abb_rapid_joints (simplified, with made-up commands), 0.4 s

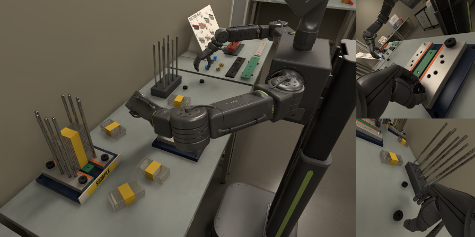R joints 69 77 -76 108 91 -49 -11, 497 -310 87, 0 0 -100, 78 63 0, 45, tips 13 11 105, 17 69 105, 3 69 105, -11 69 102, -23 71 91. L joints 90 57 -106 91 128 -68 -87, 472 227 52, 0 0 -100, 32 95 0, 18, tips 19 -24 104, 21 -56 106, 5 -53 104, -8 -34 48, -18 -33 44. Torso joints 717. Base. Camera 103 882 691, 33 -72 -61, -91 -42 1
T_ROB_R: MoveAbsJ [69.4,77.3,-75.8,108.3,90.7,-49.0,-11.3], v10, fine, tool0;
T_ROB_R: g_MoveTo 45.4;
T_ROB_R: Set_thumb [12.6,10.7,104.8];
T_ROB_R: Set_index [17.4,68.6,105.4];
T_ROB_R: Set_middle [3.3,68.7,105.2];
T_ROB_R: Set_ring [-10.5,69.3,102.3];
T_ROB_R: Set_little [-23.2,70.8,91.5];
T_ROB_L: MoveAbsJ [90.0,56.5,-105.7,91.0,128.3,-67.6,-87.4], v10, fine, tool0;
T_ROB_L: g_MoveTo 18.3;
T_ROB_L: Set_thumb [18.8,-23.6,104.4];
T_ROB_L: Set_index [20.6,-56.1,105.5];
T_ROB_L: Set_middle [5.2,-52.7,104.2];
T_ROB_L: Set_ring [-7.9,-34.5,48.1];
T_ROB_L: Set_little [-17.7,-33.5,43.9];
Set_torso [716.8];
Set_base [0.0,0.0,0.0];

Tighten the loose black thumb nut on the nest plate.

T_ROB_R: MoveAbsJ [69.9,77.6,-75.6,108.8,90.8,-49.5,-11.0], v10, fine, tool0;
T_ROB_R: g_MoveTo 45.5;
T_ROB_R: Set_thumb [12.8,10.4,104.8];
T_ROB_R: Set_index [17.3,68.9,105.0];
T_ROB_R: Set_middle [3.3,68.3,105.3];
T_ROB_R: Set_ring [-10.6,69.9,102.3];
T_ROB_R: Set_little [-23.2,70.6,91.5];
T_ROB_L: MoveAbsJ [91.9,54.4,-107.6,89.2,130.1,-72.0,-93.7], v30, fine, tool0;
T_ROB_L: g_MoveTo 3.3;
T_ROB_L: Set_thumb [12.9,-56.8,88.2];
T_ROB_L: Set_index [17.4,-36.4,97.6];
T_ROB_L: Set_middle [4.9,-39.9,97.8];
T_ROB_L: Set_ring [-8.9,-35.3,47.2];
T_ROB_L: Set_little [-17.9,-35.2,42.4];
Set_torso [712.8];
